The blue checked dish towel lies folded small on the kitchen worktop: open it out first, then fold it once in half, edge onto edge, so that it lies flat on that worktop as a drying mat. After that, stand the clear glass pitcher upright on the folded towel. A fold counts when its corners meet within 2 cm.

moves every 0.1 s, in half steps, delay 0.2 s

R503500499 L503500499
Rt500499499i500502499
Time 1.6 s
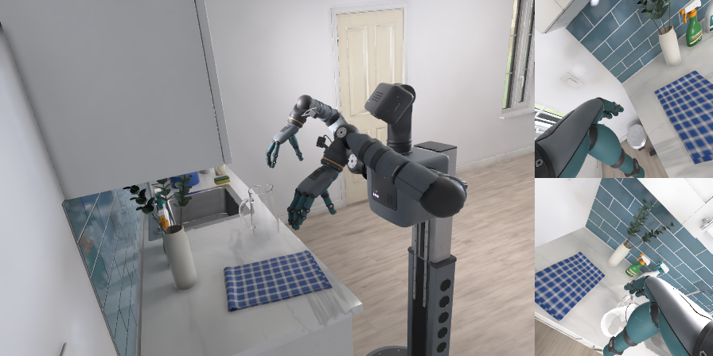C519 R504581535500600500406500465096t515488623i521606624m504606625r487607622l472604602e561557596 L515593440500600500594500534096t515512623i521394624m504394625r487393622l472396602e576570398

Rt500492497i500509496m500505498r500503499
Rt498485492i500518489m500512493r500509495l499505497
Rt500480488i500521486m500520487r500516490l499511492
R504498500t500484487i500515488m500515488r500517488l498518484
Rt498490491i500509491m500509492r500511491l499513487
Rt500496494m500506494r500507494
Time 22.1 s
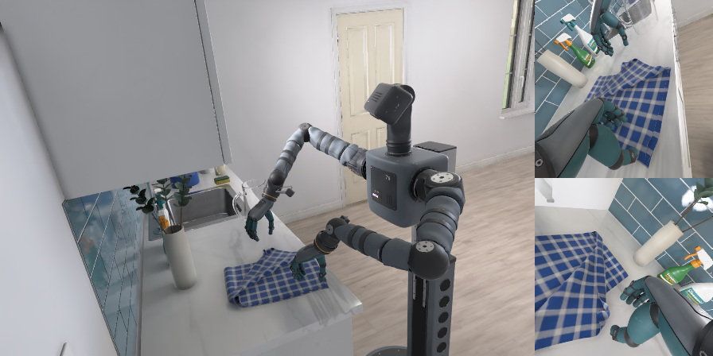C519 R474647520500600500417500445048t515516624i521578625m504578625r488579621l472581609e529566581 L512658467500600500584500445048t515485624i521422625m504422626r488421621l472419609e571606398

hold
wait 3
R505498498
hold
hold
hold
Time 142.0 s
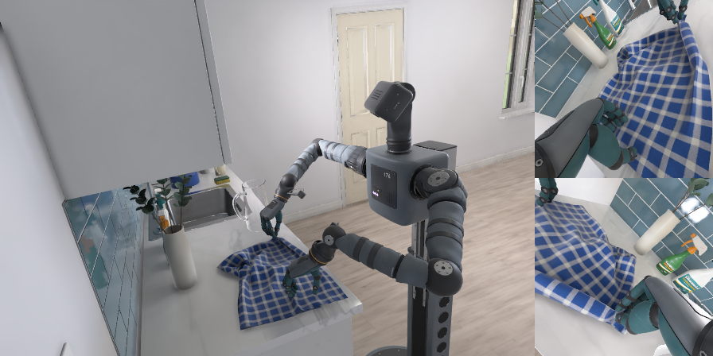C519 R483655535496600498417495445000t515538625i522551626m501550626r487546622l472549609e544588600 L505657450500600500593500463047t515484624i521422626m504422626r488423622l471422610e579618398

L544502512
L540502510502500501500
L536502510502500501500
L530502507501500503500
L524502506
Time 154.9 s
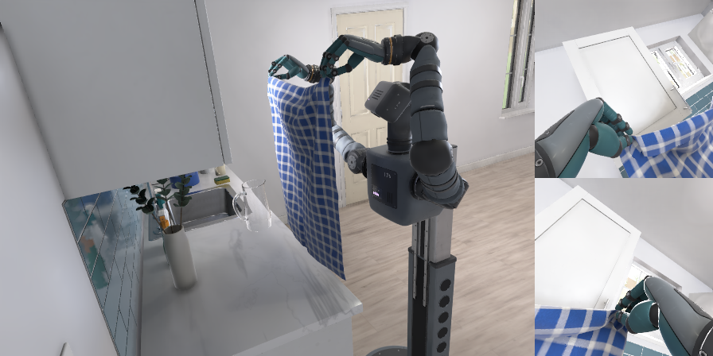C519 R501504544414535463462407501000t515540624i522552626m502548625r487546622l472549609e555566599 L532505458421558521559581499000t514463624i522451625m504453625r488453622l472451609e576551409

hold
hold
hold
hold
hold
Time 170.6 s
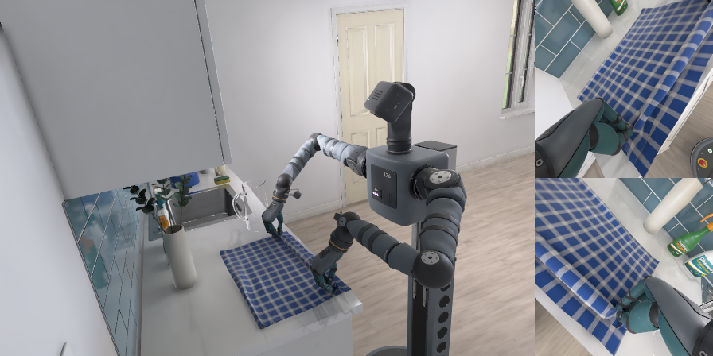C519 R487661545512599508416515447000t515541624i522553627m502548625r487546622l472549609e542582599 L524661459515599499599485499000t513454621i522453624m504452627r488453622l472451609e574613399

hold
hold
R496476495497502505500 L495478497498500508500
R487454491493504510500 L488458493499500515500
R481446488491504513500 L481448492501500519500
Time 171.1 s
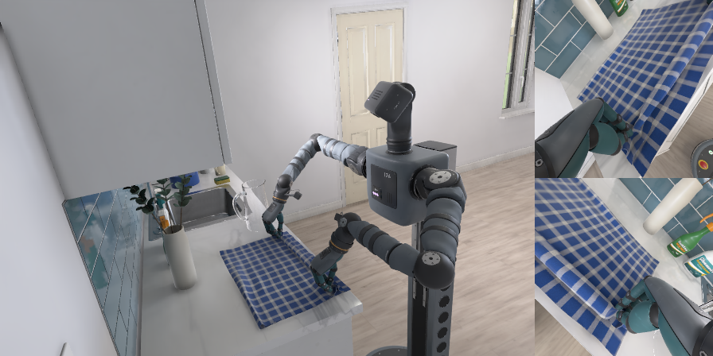C519 R486661545512599508416514448000t515541624i522553627m502548625r487546622l472549609e543582599 L523661459514599500599486499000t513454621i522453624m504452627r488453622l472451609e574613399

R477446488491504513500 L474446489501500519500e502476492
R464444483492504516500 L462444482500500518500e497472494
R451444477493504517500 L451446477500498518500e496474495
R447448472493502517500 L444446473500496518500
R445448471491500518500 L442446472500496518500
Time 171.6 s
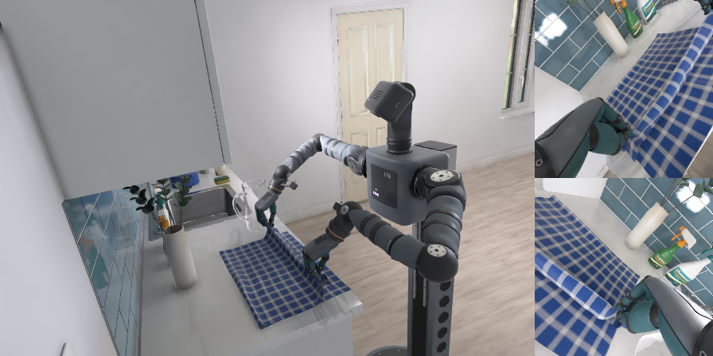C519 R477646541499600499413498450000t515541624i522553627m502548625r487546622l472549609e545583600 L514646455497600499600503499000t513454621i522453624m504451627r488453622l472451609e574607397

R443448475491502518500 L444448473501498516500
R443446475492502519500 L444448473499498515500
R444448473492502519500 L444448473499498515500
R444448473491504518500 L444448473501498516500
R444448473492506516500 L442448472501496516500
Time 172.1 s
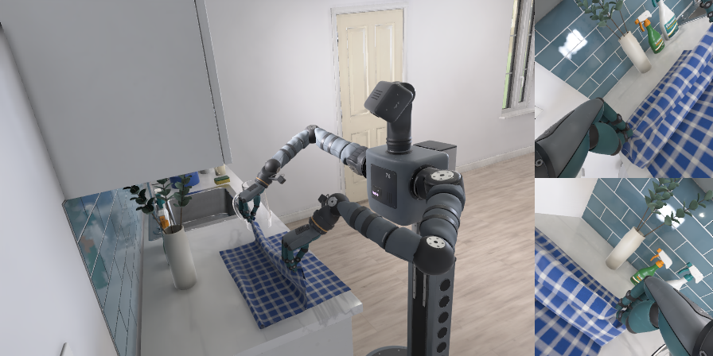C519 R460632533483598492414481452000t515541624i522553627m502548625r487546622l472549609e538571593 L497632448482598499598518502000t513454621i522453624m504451627r488453622l472451609e572602397

R444450473492508516500 L442448472499496515500
R444450473491508518500 L442448472499496515500
R446450474491506518500 L443448470499496515500e480480512
R446450474491506518500 L444448473498496517500e479480514
R446450474491506518500 L444448473499496515500e478480516
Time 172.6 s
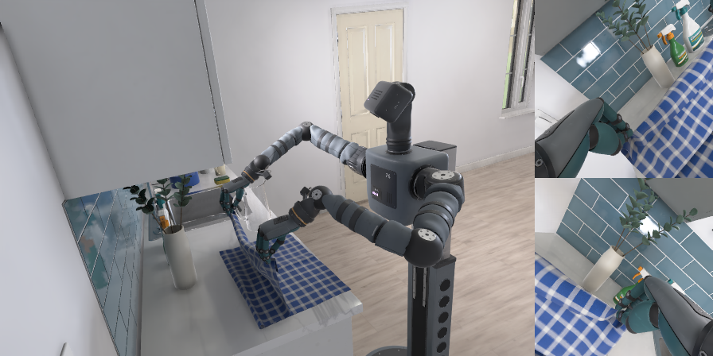C519 R444620526469594487415466459000t515541624i522553627m502549625r487546622l472549609e531565584 L481619442470596498595530505000t513454621i522453624m504451627r488453622l472451609e568598399

R446450474492508516500 L444448473499496515500e473486522
R446450474492508516500 L445450471499498515500e475486521
R453456478492506516500 L454456476498498512500
R465466481493504512500 L466466480499498511500
R482480491496502507500 L482480491
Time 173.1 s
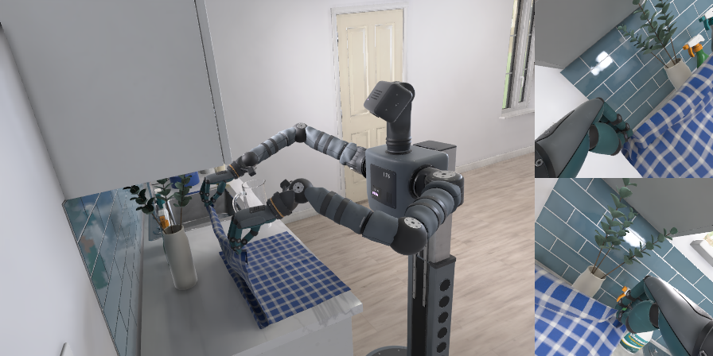C519 R426605518453586481420449468000t515541624i522553627m502549625r487546622l472549609e524564574 L463604434457590496590543507000t513454621i522453624m504451627r488453622l472451609e562593404

hold
hold
L505500498
hold
hold
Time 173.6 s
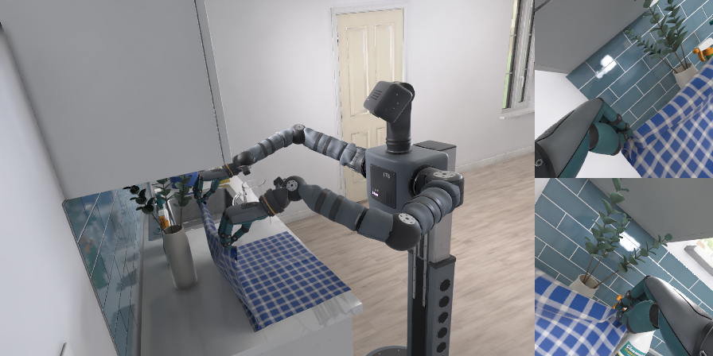C519 R422602517449584480422445470000t515541624i522553627m502549625r487546622l472549609e521564571 L459600432454589495588546508000t513454621i522453624m504451627r488453622l472451609e560591406

hold
hold
hold
hold
hold
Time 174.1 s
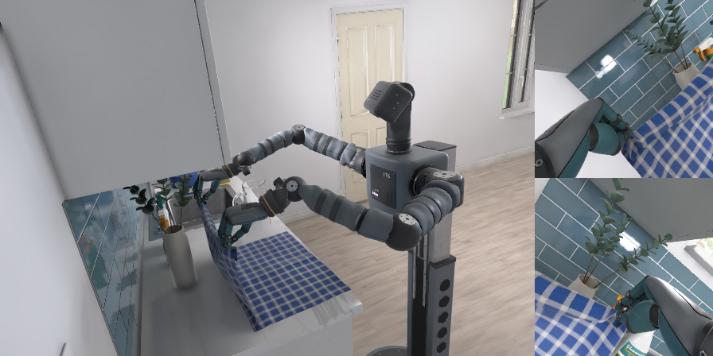C519 R422602517449584480422445470000t515541624i522553627m502549625r487546622l472549609e521564571 L459600432454589495588546508000t513454621i522453624m504451627r488453622l472451609e560591406

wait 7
R500480496497500505500 L501488498
R497462494495502509500 L499478497
R496458495496502512500 L497474496
R497462494497500510500 L497476496
R497484496501500498500e498492474
R502500496504498493500e498482465 L504502500
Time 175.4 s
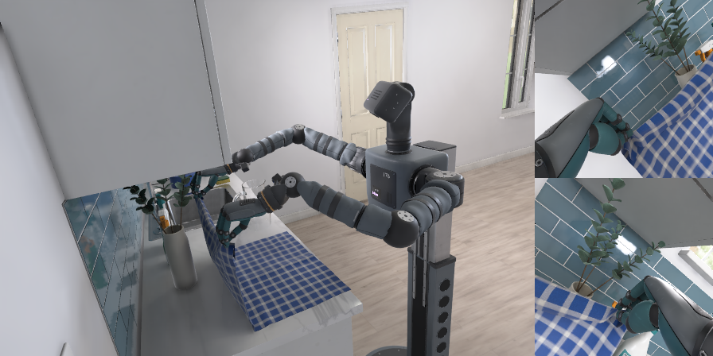C519 R420596516444580478425440472000t515541624i522553627m502548625r487546622l472549609e521564571 L458597432454589495588546508000t513454621i522453624m504451627r488453622l472451609e559589407

R505512498503498495500 L505510498
R509520500 L505512498
R511532501 L506516501
R509530500 L506516501
R506518501
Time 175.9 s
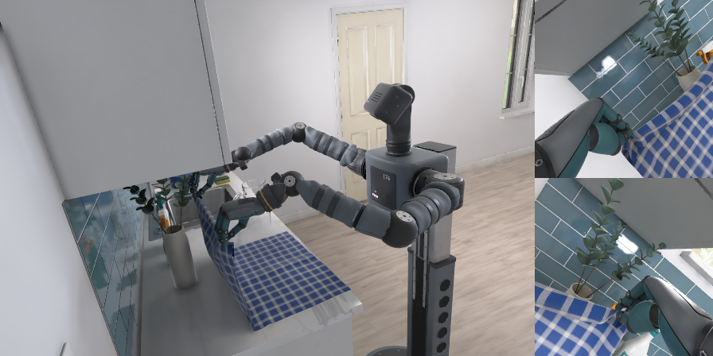C519 R420596516447582479423443471000t515541624i522553627m502549625r487546622l472549609e522562568 L457597431454589496588546508000t513454621i522453624m504451627r488453622l472451609e558590407

hold
hold
hold
hold
hold
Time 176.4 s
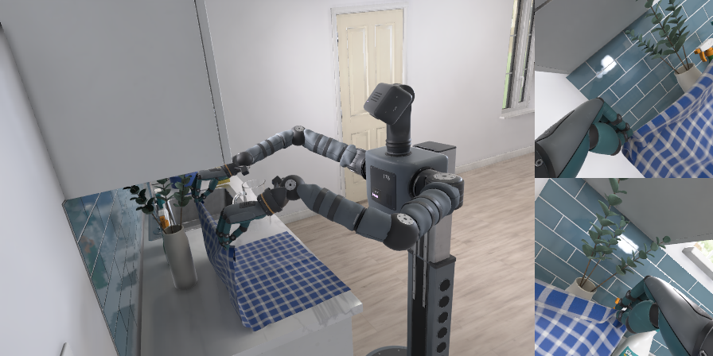C519 R420601516447582479423443471000t515541624i522553627m502549625r487546622l472549609e521566570 L458599432454589495588546508000t513454621i522453624m504451627r488453622l472451609e559591407

R506500497
hold
hold
hold
hold
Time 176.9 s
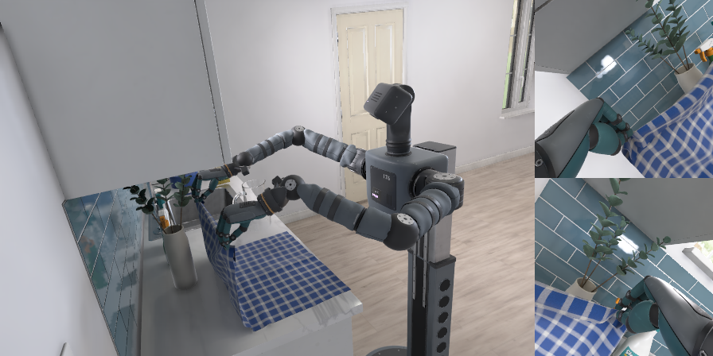C519 R421601516447582479423443471000t515541624i522553627m502549625r487546622l472549609e521566570 L458599432454589495588546508000t513454621i522453624m504451627r488453622l472451609e559591407

hold
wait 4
R528506508503500495500 L524506506501500498500
R552514518507498488500 L544514514500500496500
R567520524508498484500 L557522521499502493500
R571528524509496482500 L562530524501504489500
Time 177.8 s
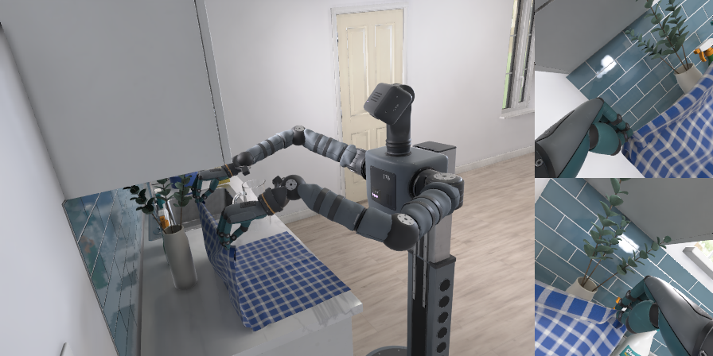C519 R422602517448583480422444470000t515541624i522553627m502549625r487546622l472549609e522565571 L459600432455589496589546508000t513454621i522453624m504451627r488453622l472451609e560592406

R567544524509496482500 L561544525503504486500
R560554523509496482500 L559556524501502485500e519514485
R558560524508496481500e515514528 L559560524499502484500e518512487
R559558524508496481500e513518527 L559560524502504483500
R560558523509496482500 L561560525502504483500
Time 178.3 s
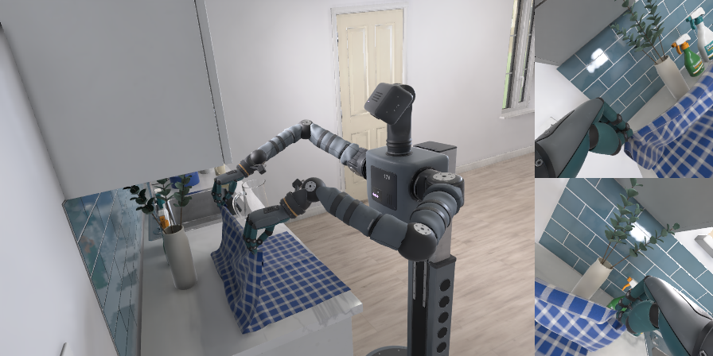C519 R440611524462591485416460464000t515541624i522553627m502549625r487546622l472549609e530562580 L475610439463593497593537506000t513454621i522453624m503451627r488453622l472451609e566596400

R559558522509496482500 L561558525502504483500
R558558524508496481500 L562560524502504483500
R558558524508496481500 L559562524500504482500
R552556521509496482500 L553558523500502482500
R549554519509498482500 L548556521501502480500
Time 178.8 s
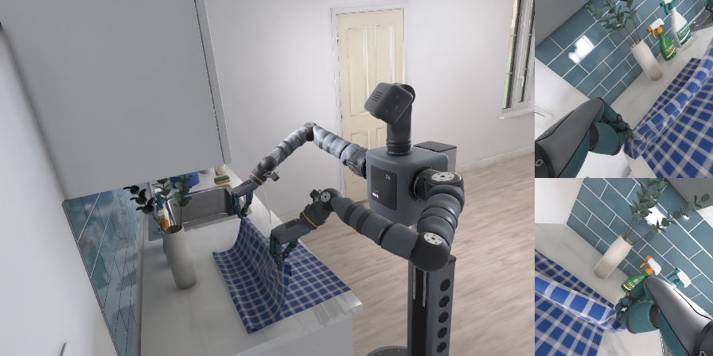C519 R456628530479597490412477458000t515541624i522553627m502549625r487546622l472549609e535567589 L492627446478598499598522503000t513454621i522453624m503451627r488453622l472451609e571601397

R547554518510500481500 L547556518500504478500
R545554517510500481500 L546556520500504478500
R544556516510500481500 L544556519500502479500e495512506
R541554517509500482500 L540556519500502482500
R529548513507500488500 L529550513500502487500
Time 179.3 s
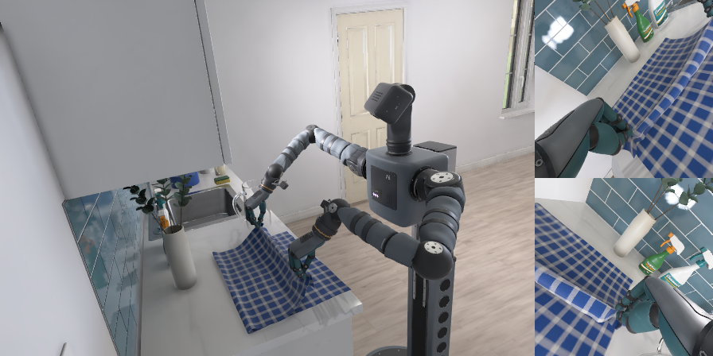C519 R469644536496600499410496456000t515541624i522553627m502549625r487546622l472549609e537571591 L506643452497600500600503501000t513453621i522453624m503451627r488453622l472451609e572606398

R520544508 L519546508500502491500
R512540504501500498500 L512542504
R508536502 L508538502
R506520501 L504522500
R504506500
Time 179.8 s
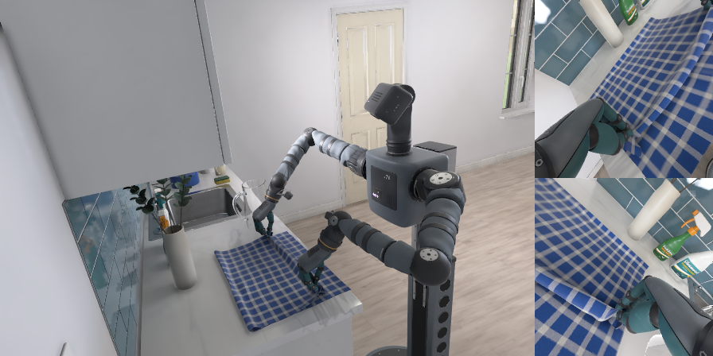C519 R476657540506600503411507456000t515541624i522553627m502549625r487546622l472549609e535573591 L513657455508600499600492499000t513453621i522453624m503451627r488453622l472451609e572611399

hold
hold
L503500499
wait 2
R500496500
hold
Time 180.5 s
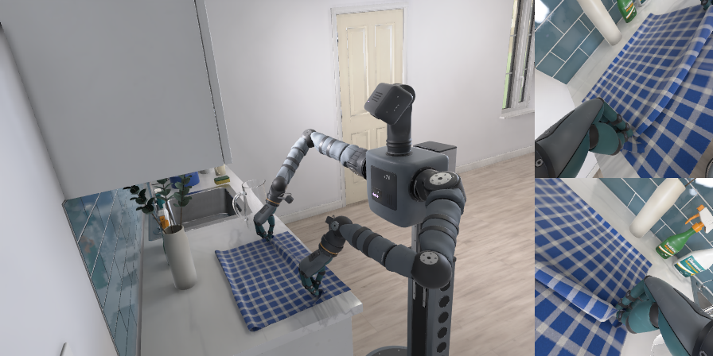C519 R476660540506600503411507456000t515541624i522553627m502549625r487546622l472549609e534575591 L513660455508600499600492499000t513453621i522453624m503451627r488453622l472451609e573613399

hold
hold
R504494500 L512492502
R506490501 L520486504
R509490500 L522490505
R511496501 L523496508
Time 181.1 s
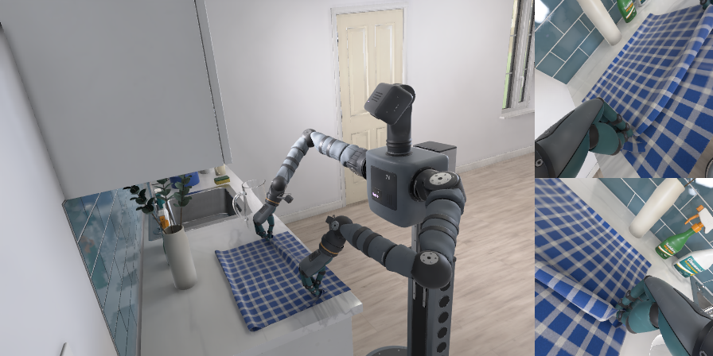C519 R476660540506600503411507456000t515541624i522553627m502549625r487546622l472549609e534574591 L514660455508600499600492499000t513453621i522453624m503451627r488453622l472451609e573613399

R509498500 L523500508
R508500502 L521502507
L514502503
L507500499
hold
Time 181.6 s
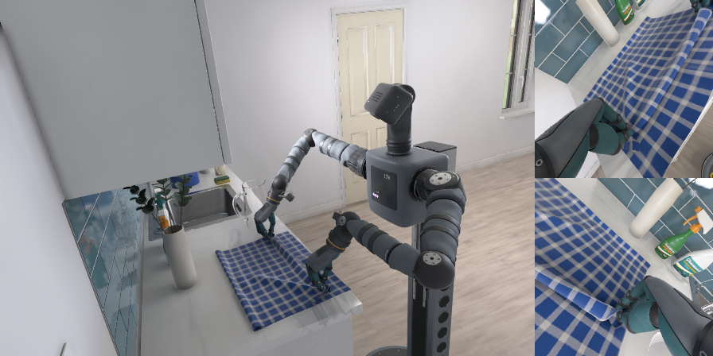C519 R477659540506600503411507456000t515541624i522553627m502549625r487546622l472549609e536575592 L519658457508600499600492499000t513453621i522453624m503451627r488453622l472451609e574613398

hold
hold
hold
L502500501
hold
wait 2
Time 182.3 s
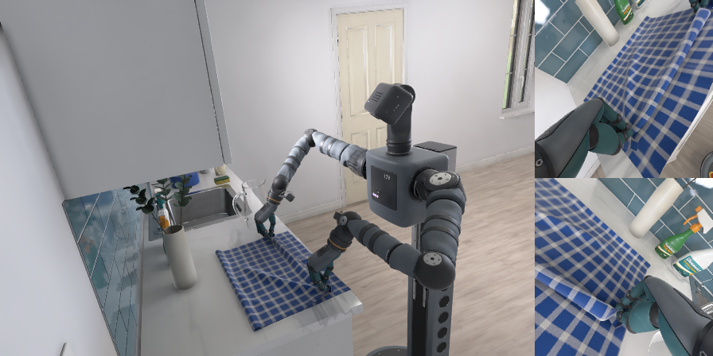C519 R477659540506600503411507456000t515541624i522553627m502549625r487546622l472549609e536575592 L520658458508600499600492499000t513453621i522453624m503451627r488453622l472451609e574613398

R510500503 L509502500501500503500
R515502506498500504500 L512504502500500504500
R517502507497500505500 L515504501500500504500
R517502507 L514504503500500504500
R512502504499500502500
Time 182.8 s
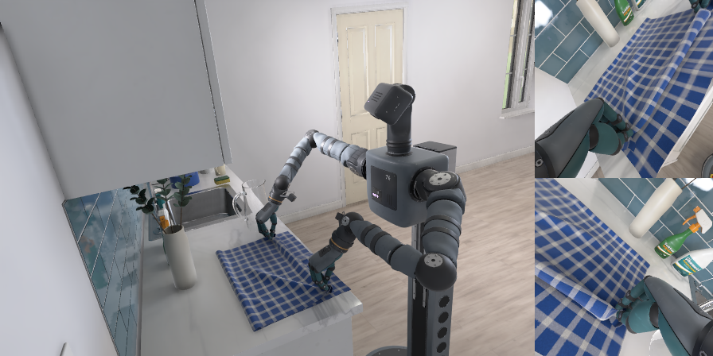C519 R479659541505600502410505456000t515541624i522553627m502549625r487546622l472549609e537576594 L521659458506600499600494499000t513453621i522453624m503451627r488453622l472451609e575614398

hold
L504500497
hold
Rt505533482r500501500 Lt506476487i497518491
Rt503521489i498487494m502498497r499507501l498506501 Lt504487494i498508496m501503496r499493501l498494501
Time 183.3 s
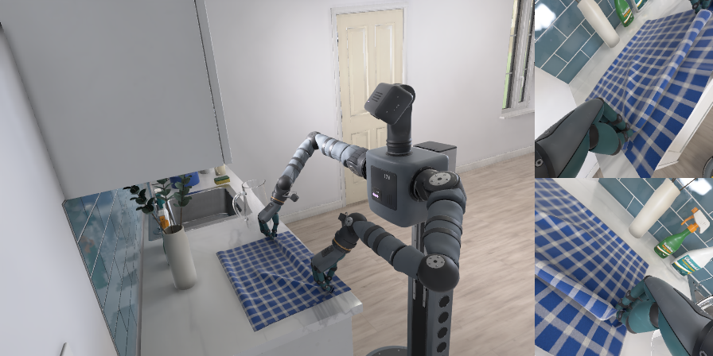C519 R480660542504600502410504456000t515541624i522553627m502549625r487546622l472549609e540579596 L522660458504600499600496499000t513453621i522453624m503451627r488453622l472451609e576614398

Rt501497499i499505499m502514501r499518501l498514501 Lt502510502i500489501m500489499r499484501l498485501
Rt500480501i499519499m501523501r498526500l499524500 Lt502525503i500475501m500475501r499476500l499478501
Rt499475502i499519500m501519501r500521500l501518500 Lt502530503m501480499r500483500l502479499
Rt499478501i499517499m501515499r501510499l501511499 Lt501520502i500483500r501492499
Rt500491500i499506499m501506499r502504499l502506499 Li500493499m500494498r501494499l502493499
Rt500499500m500503500 Li500497500
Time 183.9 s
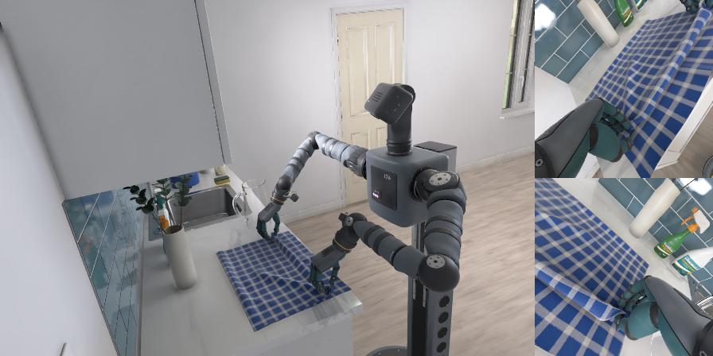C519 R480660542504600502410504456026t515527624i522568626m503568626r486571622l471570610e540579596 L522660458504600499600496499026t515473624i521433626m504431627r486432622l471430611e576614398

Lm500498500
Lr500498500
Rl500501500
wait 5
R503494499 L501496498
R500480500 L499482497500498500500
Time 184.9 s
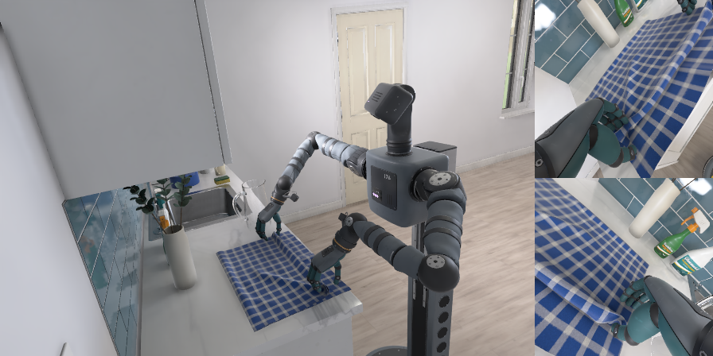C519 R480660542504600502410504456040t515519624i521574625m504574625r488575621l473577609e540579596 L522660458504600499600496499041t515481625i521426626m504426625r487425621l473423610e576614398

R496464498e504488500 L496468495500496500500
R496458498 L496462495502496501500
R496462498 L498464495502496501500e492478498
R499478497 L500478496e494482499
R503492499 L501492498
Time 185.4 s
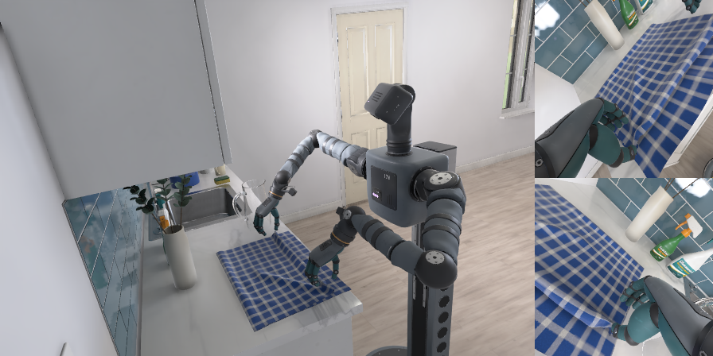C519 R479653542503600502410504456040t515519624i521574625m504574625r488575621l473577609e541577597 L521653458504600500600496502041t515481625i521426626m504426625r487425621l473423610e575612398

hold
hold
hold
hold
R502496501496502507500 L489494492499498502500
R499494502493506514500 L473490483499494502500
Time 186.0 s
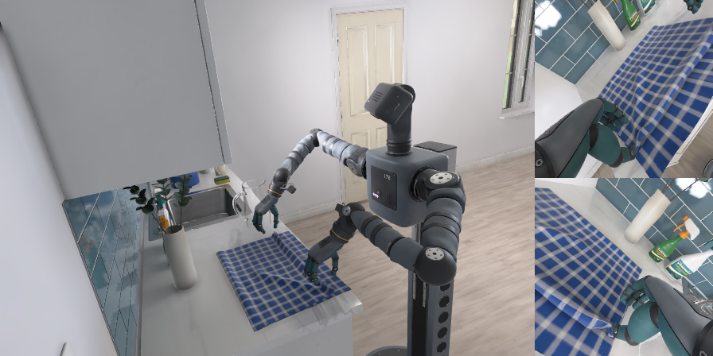C519 R479651541504600502410504456040t515519624i521574625m504574625r488575621l473577609e542576597 L521651457504600500600496502041t515481625i521426626m504426625r487425621l473423610e574609397

R497492501486508522500e528542524 L456486477499492502500
R496492500482508526500e530526520 L444486473499492502500
R496492498482508526500 L437490469501492503500
R495494497483508527500 L432498466501490503500
R484494492484510526500 L431502464499490502500
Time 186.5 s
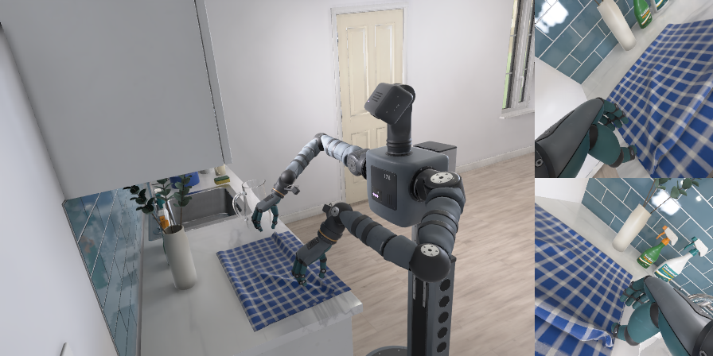C519 R476650541486599491409483462040t515519624i521574625m504574625r488575621l473577609e547583601 L509648452503600500600497508041t515481625i521426626m504426625r487425621l473423610e571608398

R471496487485510519500 L434504467499492502500
R456498486496508507500 L442504472499492502500
R448500482505504496500e471604482 L456504477499494502500
R448504479507502488500e460604468 L461502480499494502500
R436502471510502485500 L454502476501494503500
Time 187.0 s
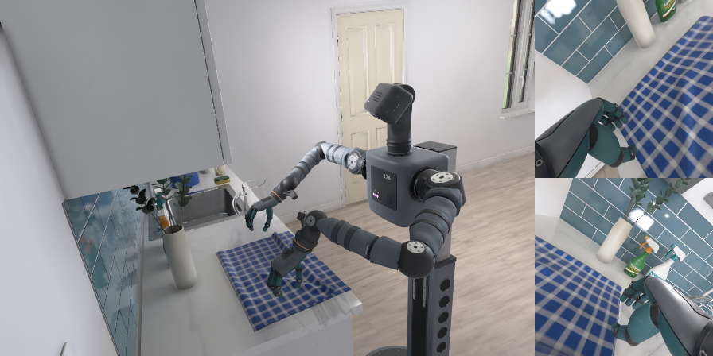C519 R466649538470594483410466472040t515519624i521574625m504574625r488575621l473577609e548593602 L491649444503600500599497516041t515481625i521426626m504426625r487425621l473423610e566608403

R421504465512504481500 L442504469501492503500e471494525
R410504460514504478500 L437506469500492500500e465488532
R407504458516502479500 L441510471499492502500
R418510463514502482500 L452516475499492502500
R435518473511504483500 L466522480499492502500
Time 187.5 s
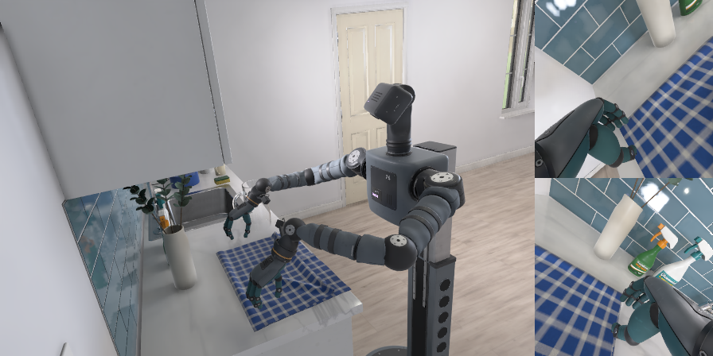C519 R445650530488599493405487472040t515519624i521574625m504574625r488575621l473577609e530617584 L475651437503600500597497523041t515481625i521426626m504426625r487425621l473423610e559606409

R454526485509504487500 L476526485
R467532489506504489500 L483526489499496502500
R481526497504504493500 L492518494
R494512499 L499508497
hold
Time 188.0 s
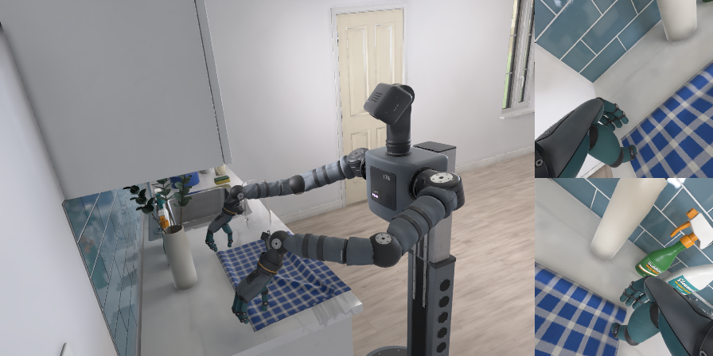C519 R431657524504600500404504473040t515519624i521574625m504574625r488575621l473577609e514614559 L466657433503600500596497528041t515481625i521426626m504426625r487425621l473423610e553608416

hold
hold
R504498500
R504500500 L503500499
R504508500502504501500 L503508499
R505516498502506501500 L504518500
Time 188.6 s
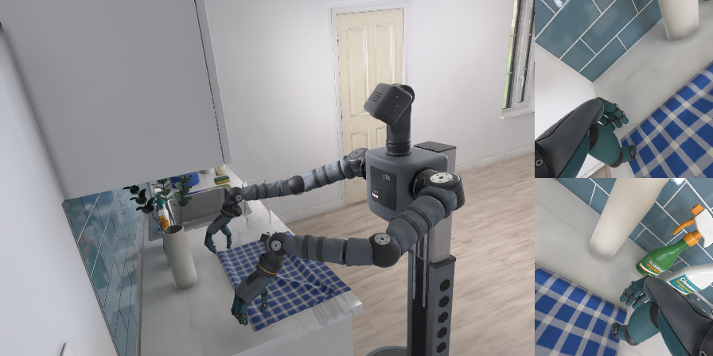C519 R430658524504600501404504474040t515519624i521574625m504574625r488575621l473577609e513614557 L466658433502600500596498528041t515481625i521426626m504426625r487425621l473423610e553608416

R506520497499506502500 L504522500
R505518498499506502500 L504518500
R504510500500504500500
L505502498
hold
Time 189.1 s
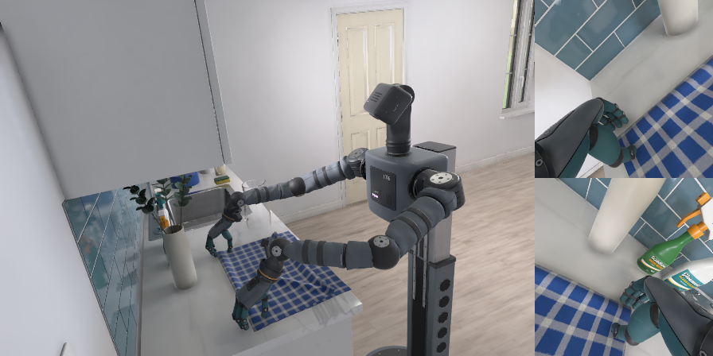C519 R430663524503600501402504479040t515519624i521574625m504574625r488575621l473577609e514616557 L466663433502600500596498528041t515481625i521426626m504426625r487425621l473423610e553610417

hold
L503498499
hold
R506496501
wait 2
R505498498
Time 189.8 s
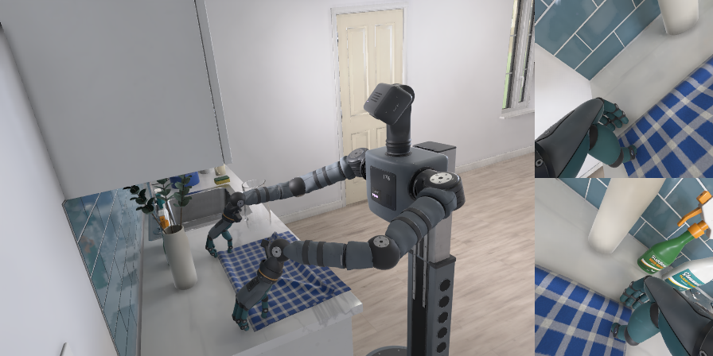C519 R430663524504600501402504479040t515519624i521574625m504574625r488575621l473577609e514616556 L466663433502600500596498528041t515481625i521426626m504426625r487425621l473423610e553610417

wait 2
R505500498 L505500498
R505504498 L505504498
R505506498 L504506500
R504508500 L504506500
hold
Lt500499500
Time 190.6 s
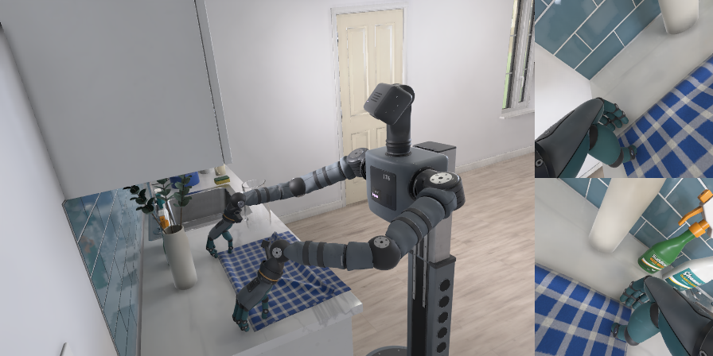C519 R431663524503600501402504479040t515519624i521574625m504574625r488575621l473577609e514616557 L466663433502600500596498528041t515481625i521426626m504426625r487425621l473423610e553611417

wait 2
Rm501501501 L504506500
R507506499499500502500 L504506500500500504500t500499499i499500499
R507508499498502504500 L504506500501500507500
R506508501499502502500m500502501 L505508498
R504510500500500500500m500502501 Li500500501
